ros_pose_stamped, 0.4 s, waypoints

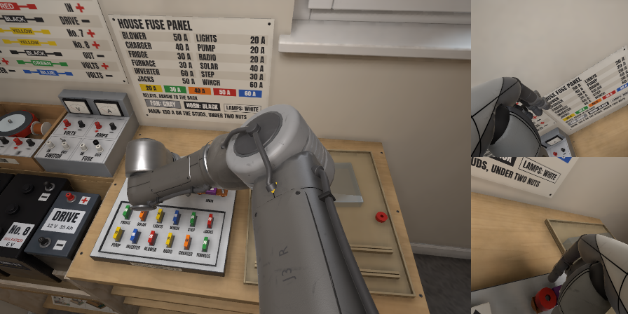R 705 -53 65, 0 1 -100, 60 -80 -1, 34, tips 13 16 134, 16 85 135, 6 47 80, -11 44 71. L 688 71 619, 0 0 -100, -100 0 0, 104, tips 9 10 133, 25 -112 135, 7 -113 135, -11 -113 131. Base. Camera 257 -187 711, 65 4 -76, 2 -100 -3
right_pose: {position: {x: 0.7054, y: -0.0531, z: 0.0647}, orientation: {x: -0.949, y: -0.316, z: 0.000, w: 0.004}}
right_gripper: {position: 0.0344}
right_thumb: {thumb_x: 0.0128, thumb_y: 0.0155, thumb_z: 0.1339}
right_index: {index_x: 0.0160, index_y: 0.0855, index_z: 0.1351}
right_middle: {middle_x: 0.0064, middle_y: 0.0469, middle_z: 0.0802}
right_ring: {ring_x: -0.0108, ring_y: 0.0436, ring_z: 0.0713}
left_pose: {position: {x: 0.6882, y: 0.0710, z: 0.6190}, orientation: {x: 0.707, y: -0.707, z: -0.001, w: 0.001}}
left_gripper: {position: 0.1037}
left_thumb: {thumb_x: 0.0088, thumb_y: 0.0099, thumb_z: 0.1331}
left_index: {index_x: 0.0249, index_y: -0.1125, index_z: 0.1348}
left_middle: {middle_x: 0.0065, middle_y: -0.1126, middle_z: 0.1353}
left_ring: {ring_x: -0.0113, ring_y: -0.1132, ring_z: 0.1313}
base: {forward: 0.0000, left: 0.0000, turn_left: 0.000}

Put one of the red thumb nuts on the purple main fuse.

right_pose: {position: {x: 0.7056, y: -0.0557, z: 0.0652}, orientation: {x: -0.852, y: -0.524, z: -0.001, w: 0.004}}
right_thumb: {thumb_x: 0.0133, thumb_y: 0.0161, thumb_z: 0.1339}
right_index: {index_x: 0.0160, index_y: 0.0865, index_z: 0.1351}
right_middle: {middle_x: 0.0066, middle_y: 0.0469, middle_z: 0.0796}
right_ring: {ring_x: -0.0108, ring_y: 0.0436, ring_z: 0.0714}
left_pose: {position: {x: 0.6882, y: 0.0707, z: 0.6189}, orientation: {x: 0.707, y: -0.707, z: -0.001, w: 0.000}}
base: {forward: -0.0001, left: -0.0003, turn_left: -0.001}
